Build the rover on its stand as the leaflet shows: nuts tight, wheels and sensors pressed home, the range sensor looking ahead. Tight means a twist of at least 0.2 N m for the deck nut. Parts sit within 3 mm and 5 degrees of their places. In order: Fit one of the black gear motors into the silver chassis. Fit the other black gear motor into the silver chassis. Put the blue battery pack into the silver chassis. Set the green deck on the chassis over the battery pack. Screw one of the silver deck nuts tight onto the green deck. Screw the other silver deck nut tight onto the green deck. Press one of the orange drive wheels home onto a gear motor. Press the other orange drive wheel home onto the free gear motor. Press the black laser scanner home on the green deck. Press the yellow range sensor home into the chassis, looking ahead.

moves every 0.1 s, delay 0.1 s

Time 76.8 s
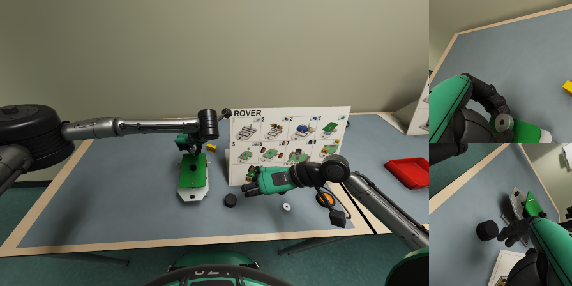C547 R538615302493596527401496490080t515499624i524594625m506594626r490540566l479539560e611582226 L480608339502600500574499433019t515470624i523437625m506436625r490457556l478458551e418545295 E498542

L500507500499500501500
L500508500
Lt501488497i500505499m500506498
L500503500t500490497
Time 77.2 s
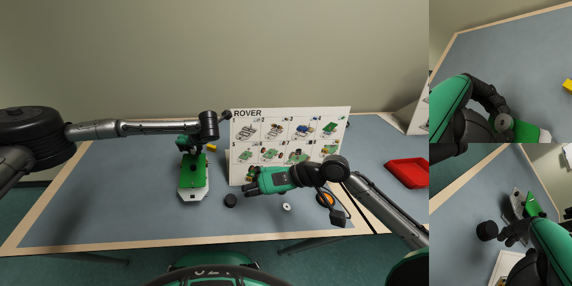C547 R538615302493596527401496490080t515499624i524594625m506594626r490540566l479539560e611582226 L480611340501600499574499433019t515470624i523437625m506436625r490457556l478458551e419546295 E498542

Li500504499
Lt501488496i499505498
L500501500500504500500t501486496i499506498m500508497
L500501500501523500500m500507497e482491494
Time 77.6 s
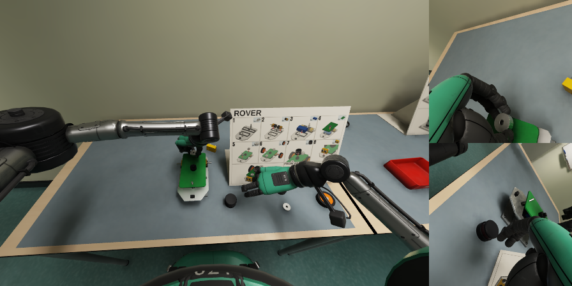C547 R538615302493596527401496490080t515499624i524594625m506594626r490540566l479539560e611582226 L480611340501600499574499433018t514470624i524437625m506436625r490457556l478458551e419547295 E498542

L500501500501545500500t501487497i499505499
L500500500501557500500e457483480
L499500500500559500500
L500501500500559500500t501487497i499504499e461486475
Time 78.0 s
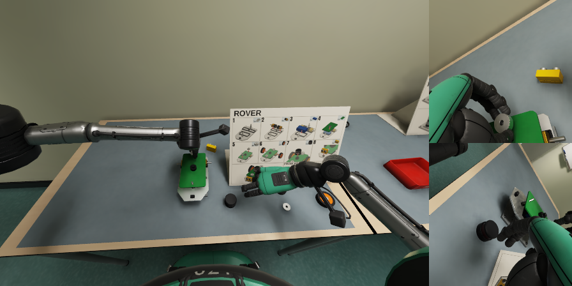C547 R538615302493596527401496490080t515499624i524594625m506594626r490540566l479539560e611582227 L480611340500600500522500402018t514470624i524438625m506437625r490457556l478458551e408542291 E498542

L500501500500558500500m500506498
L500500500501552499500e479485483
L500500501500544499500
L500500501500539499500e497483497
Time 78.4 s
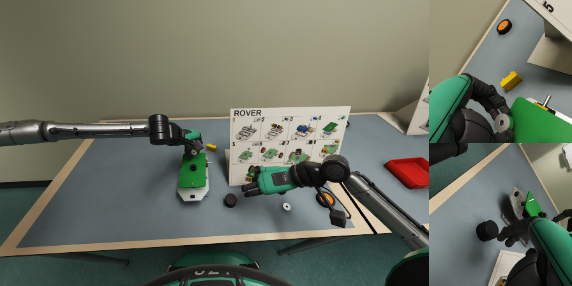C547 R538615302493596527401496490080t515499624i524594625m506594626r490540566l479539560e611582226 L480611339499600499448499415018t515470624i523438625m506437625r490457556l478458551e396536282 E498542

L500500501500536499500
L500500502501534499500
L500501502501533499500e504506504
L500500502500535499500
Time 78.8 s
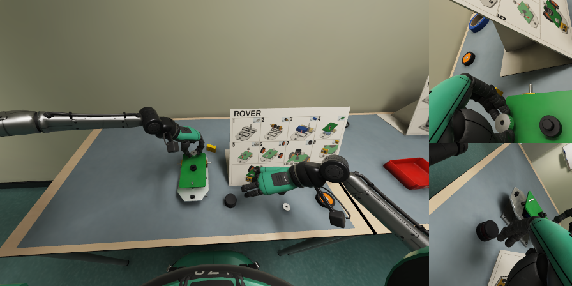C547 R538615302493596527401496490080t515499624i524594625m506594626r490540566l479539560e611582227 L480612339499600500413499450018t515471624i523438625m506437625r490457556l478458551e395532282 E498542

L501500502500540500500
L501500501500544499500
L501500501500549499500t498487496m501504498e527518519
L501501501500555499500
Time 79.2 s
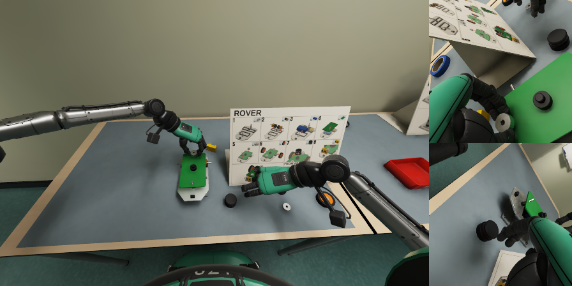C547 R538615302493596527401496490080t515499624i524594625m506594626r490540566l479539560e611582226 L480611339499600500400499505018t516470624i523437625m506437625r490457556l478458551e399539285 E498542

L502500501500559500500e549509528
L502500501500560500500
L502500501500560500500e559502523
L502501500499559500500
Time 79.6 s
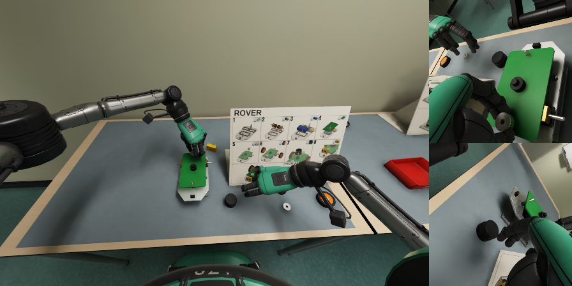C548 R538615302494596527401496490080t515499624i524594625m506594626r490540566l479539560e611582226 L480611339500600501436499577018t516470624i524437625m507436625r490457556l478458551e416543295 E498542

L502501500500559501500
L502501500500559501500e548495508
L502500500500543501500
L502500499500521501500
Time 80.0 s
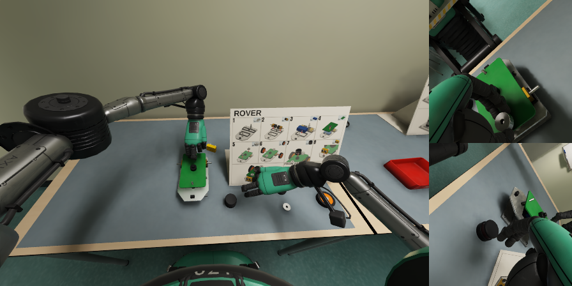C547 R538615302493596527401496490080t515499624i524594625m506594626r490540566l479539560e611582226 L480611340501600500512500599018t515469624i524436625m507436625r490457556l478458551e437543300 E498542

hold
hold
L501502499499499500500t498490497
L501504499t499496499i500502499m500503499
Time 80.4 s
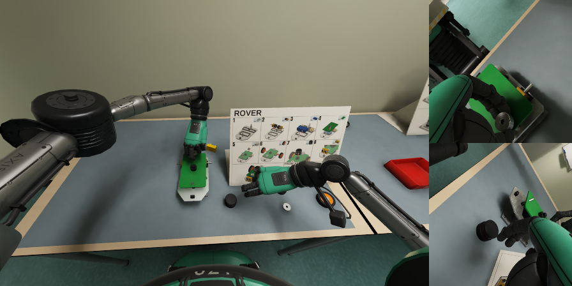C547 R539615302493596527401496490080t515499624i524594625m506594626r490540566l479539560e611582226 L480611339500600500521500598018t515469624i524436625m507436625r490457556l478458551e441542300 E498542

L501504499500499500500t501500500i500499500m500499500
L501503499500495500500t500501500
L500501500500477500500t500501500i500498500m500498500
L500500500500457500500t500501500i500497500m500497500
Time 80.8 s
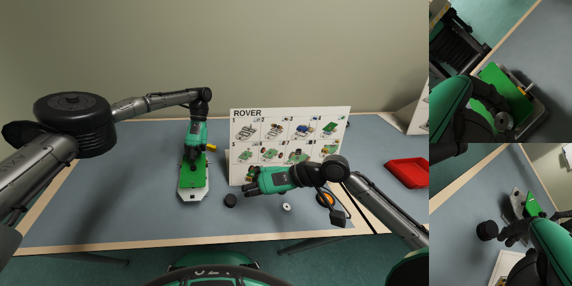C547 R538615302493596527401496490080t515499624i524594625m506594626r490540566l479539560e611582226 L480612339500600500514500599022t515472624i524435625m507435625r490457556l478458551e440543300 E498542

L499500500500445500500t500502500e457503493
L499500500500442500500
L499500500500441499500i500497501e444498484
L500500500500441499500
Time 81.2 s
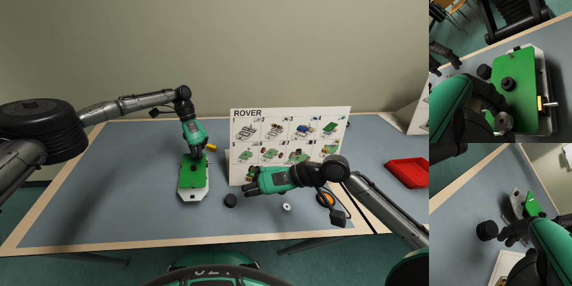C547 R538615302493596527401496490080t515499624i524594625m506594626r490540566l479539560e611582226 L480612339499600500442499581026t515474624i524434625m507432625r490457556l478458551e425544298 E498542

L500499500500441499500
L500500500501442499500e452490473
L500500500501446499500
L500500499501451499500i499499500e473475482
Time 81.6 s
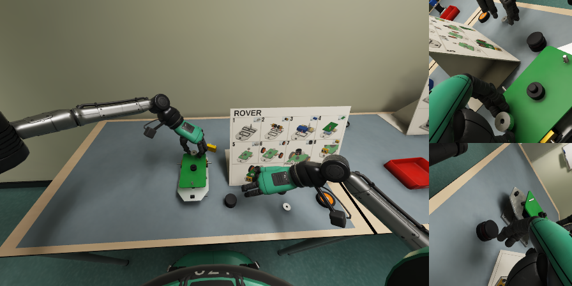C547 R538615302493596527401496490080t515499624i524594625m506594626r490540566l479539560e611582226 L480612340498600500401498512027t515474624i524432626m507432625r490457556l478458551e404542288 E498542

L501500499500457499500
L501500499500463499500e493471494
L501500499500468499500
L500500499500470500500t501499500e498485497
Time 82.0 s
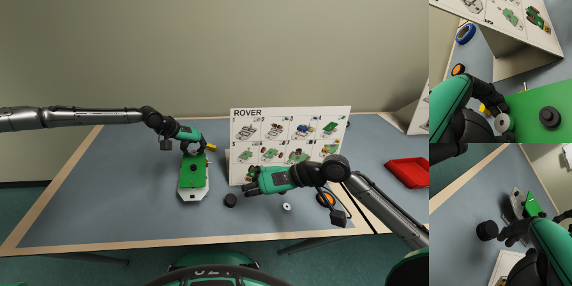C548 R538615302493596527401496490080t515499624i524594625m506594626r490540566l479539560e611582226 L480612339499600500411499455027t515474624i523431626m507432625r490457556l478458551e397531283 E498542

L500500499500469500500i501501500
L500500500500466500500
L500500501500464500500
L500500502501461500500
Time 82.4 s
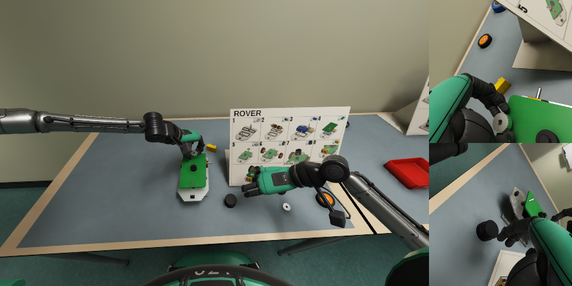C547 R538615302493596527401496490080t515499624i524594625m506594626r490540566l479539560e611582226 L480613339500600499439499421026t516473624i524432626m507432625r490457556l478458551e397529283 E498542

L500500501501453500500e516515513
L500500501500445500500
L500500501500441500500e537513525
L500500501500441501500i500499500r500500501
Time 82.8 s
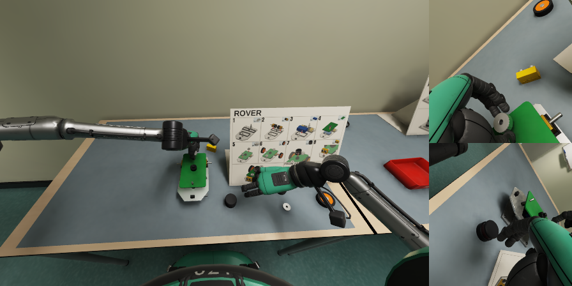C547 R538615302493596527401496490080t515499624i524594625m506594626r490540566l479539560e611582226 L480612339501600499503499400026t516473624i524432626m507432625r490457556l478458551e402535287 E498542

L500500500499441501500e546514523
L500500499499448501500
L501500499499468502500
L500500499
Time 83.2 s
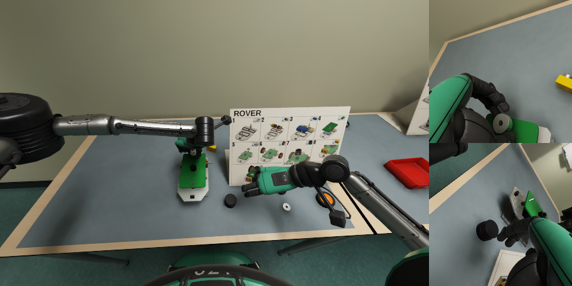C547 R538615302493596527401496490080t515499624i524594625m506594626r490540566l479539560e610582226 L480612340501600500571500430027t516474624i524431626m507432625r490457557l478458551e417540295 E498542

Lt499500500r500501501l500501501
L499500499500500500500
Lr500501502l500501501
Lt500501500l501501503
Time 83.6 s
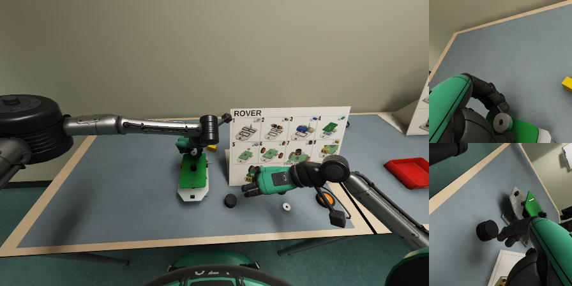C547 R538615302493596527401496490080t515499624i524594625m506594626r490540566l479539560e611582226 L480612339500600500574500433027t515473624i524431626m507432625r490458558l478459552e420542296 E498542

Lr500500502l501500502
Lt500497500i500505500m499503501r500501508l501501507
L500499500500501500500t500496500i500506500m499504501
L501499500t500496500i500506500m500505500
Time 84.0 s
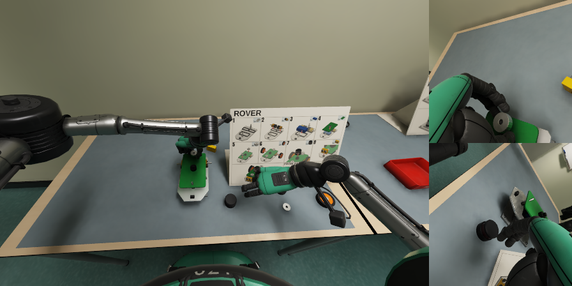C547 R538615302493596527401496490080t515499624i524594625m506594626r490540566l479539560e611582226 L480612339500600500574500433024t515473624i524434626m506434625r491460564l479461557e420542296 E498542

L501500500500502500500t500499500i500502500m500501500
L501500500500508500500t500495499i499503499m500502499r500500499l500500499
L500500500500527500500t501490497i499505498m500504498r500500497l500500497e480490493
L500500500500546500500t501487496i499506497m500506497
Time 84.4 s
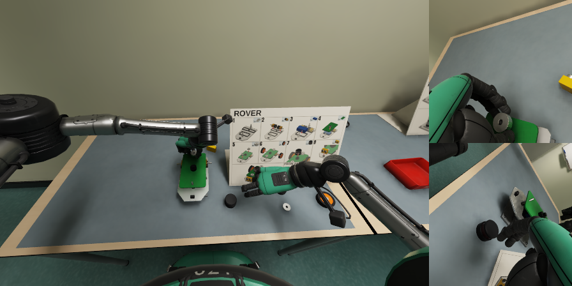C547 R538615302493596527401496490080t515499624i524594625m506594626r490540566l479539560e611582226 L480612339500600500568500426020t515471624i524437626m506435626r490460566l479461559e419541296 E498542

L500499500500556500500i499506498r500500497l501500497e458484480
L500499500500558500500m500506498r500500497
L500499500500558499500l501499498e462486475
L500499500501556499500r500500497l500500498
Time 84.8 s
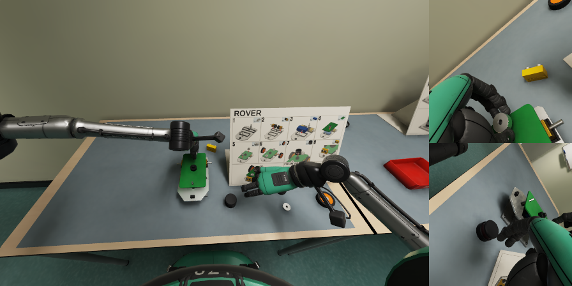C547 R538615302493596527401496490080t515499624i524594625m506594626r490540566l479539560e611582226 L480612339499600499496499400019t516470624i524438625m506436625r491460562l479461556e405536289 E498542

L500499500501548499500e483484486
L500499500500541499500r499500497l500500498e494479494
L501499500500536499500
L501499500500533499500
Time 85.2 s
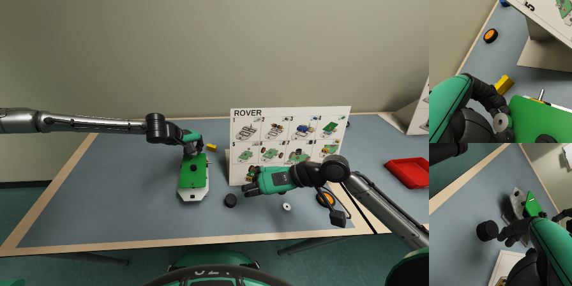C548 R538615302493596527401496490080t515499624i524594625m506594626r490540566l479539560e611582226 L480612339499600499435499424019t516470624i524438625m506436625r490460559l479460553e397528283 E498542

L500499501500530500500t500489498m500505499r500499498l500499499
L500499501501529500500t500488497m500505498e497518499
L500499501501529500500t500487497r500499499l500499499e494535497
L500499501500535500500t499486496r500498499l500499499e499546499
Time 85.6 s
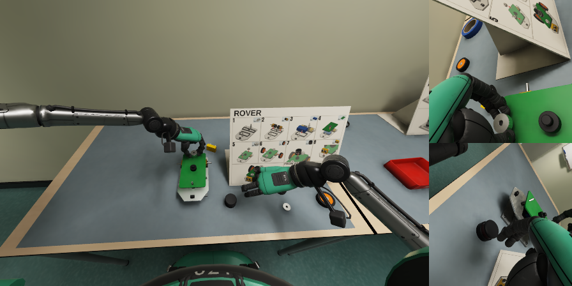C547 R538615302493596527401496490080t515499624i524594625m506594626r490540566l479539560e611582226 L480613339499600500410499457019t516471624i524438625m506437625r490459557l478459552e397528283 E498542

L499499501499543500500
L499499501499550499500
L500500501500555499500
L501500500500558500500
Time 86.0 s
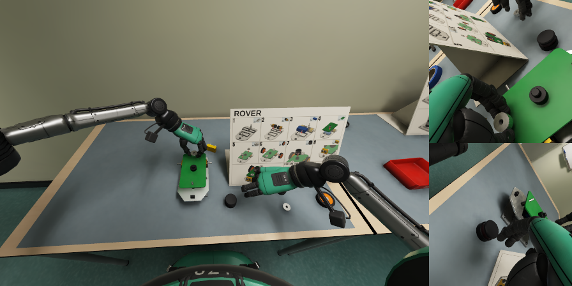C547 R538615302493596527401496490080t515499624i524594625m506594626r490540566l479539560e611582226 L480613339500600500402500518019t516470624i524437625m506437625r490458556l478459551e401543286 E498542

L501500500500560500500e553505527
L501500500500560501500
L501500500500560501500e559494521
L501500500500559501500
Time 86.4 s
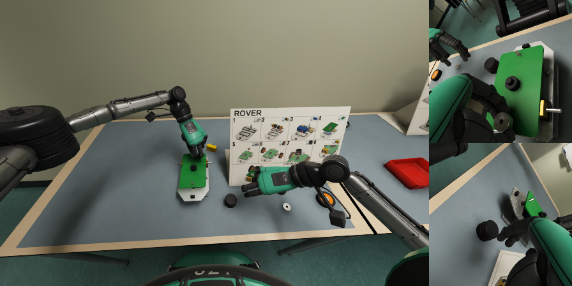C547 R538615302494596527401496490080t515499624i524594625m506594626r490540566l479539560e611582226 L480612339501600501447500585019t516470624i524437625m506437625r490458556l478459551e420546296 E498542

L501500500500560502500
L501500500500549502500e537495505
L501500500500527502500t497488496
hold
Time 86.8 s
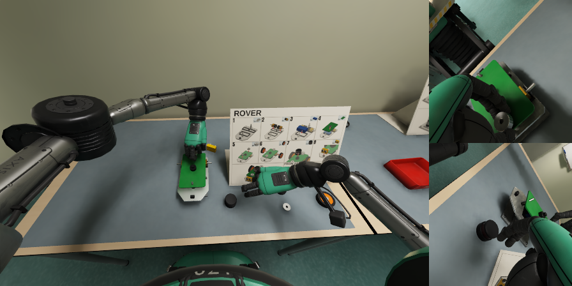C547 R538615302493596527401496490080t515499624i524594625m506594626r490540566l479539560e611582226 L480612339501600500518500598019t517470624i524436625m506436625r490458556l478459551e439544300 E498542

L500500499500502501500
hold
hold
L501500499500499501500t498493498i500504499m500503499
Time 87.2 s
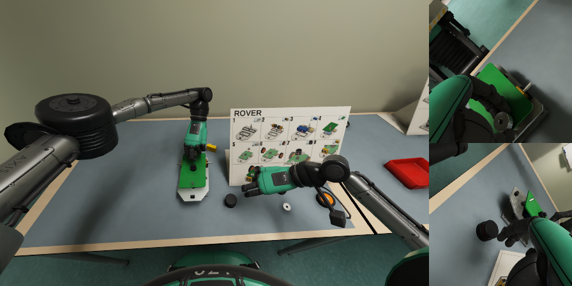C547 R538615302493596527401496490080t515499624i524594625m506594626r490540566l479539560e611582226 L480612339501600500521500598019t516470624i524437625m506436625r490458556l478459551e441543300 E498542

Lt500499500i500501500m500501500
L500500499500498501500t500501500i500499500m500499500
L500500499500495501500t500501500i499498500m500498500
L500500499500477501500t500502500i499497500m500498500
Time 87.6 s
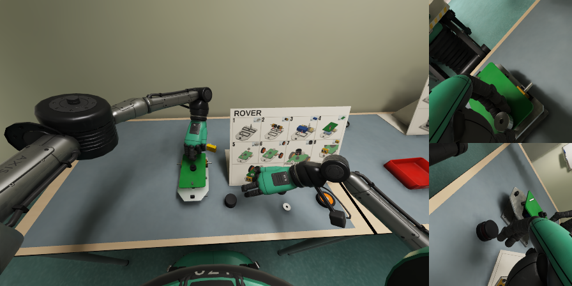C547 R538615302493596527401496490080t515499624i524594625m506594626r490540566l479539560e611582226 L480612339501600500519500598021t516472624i524436625m506435625r490458556l478459551e441543300 E498542

L500500499500458500500t500502500i500497500m500497500e470503496
L499500500500446500500m500498500
L498500500500442500500i500498500
L498500499500440500500i500498500e442501482
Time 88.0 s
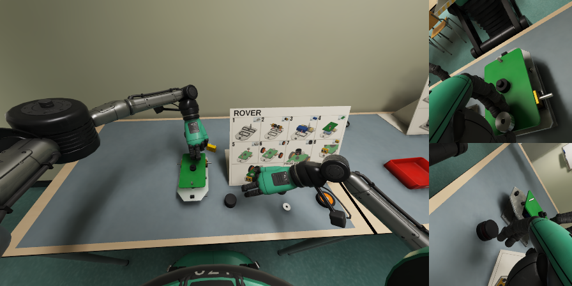C548 R538615302493596527401496490080t515499624i524594625m506594626r490540566l479539560e611582226 L480612339500600500460500592026t516474624i524433625m506432625r490458556l478459551e430545299 E498542

L499499499500440500500
L500499499500441499500e446494474
L500500499500442499500r500500501l500500501
L499499499500446499500e462486476
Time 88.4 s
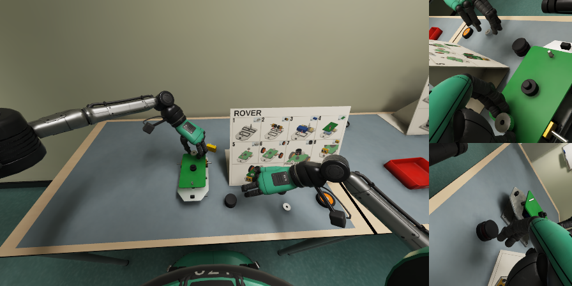C547 R538615302493596527401496490080t515499624i524594625m506594626r490540566l479539560e611582226 L480612339499600500405499532027t516474624i524432625m506432625r490458556l478459551e408544290 E498542

L500499499500451499500e473477482
L500500500500457499500r500501501l500501501
L501500499500463499500r500501502l501501502
L501499499501468500500e500472499
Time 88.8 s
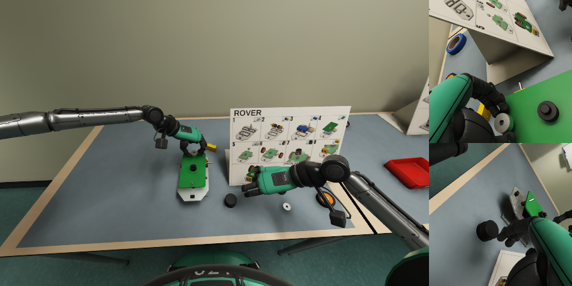C547 R538615302493596527401496490080t515499624i524594625m506594626r490540566l479539560e611582226 L480612339499600499406499466027t516474624i524432625m506432625r490458558l478459552e397536283 E498542

L501499499501471500500r500500502
L500500499500470500500t499500500r500500501
L500500499499467500500
L500500501500465500500r500500501l500501501
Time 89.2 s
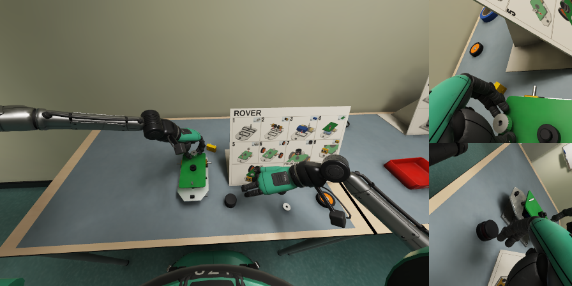C547 R538615302493596527401496490080t515499624i524594625m506594626r490540566l479539560e611582226 L480612339499600500429499430027t515474624i524432625m506432625r490459560l479460554e396528283 E498542

L500500502501462500500r500500502l500500502e506511506
L500500501500454500500r500502503l500501503
L500500501500446500500r500501503e525512519
L500499501500441500500l501501502
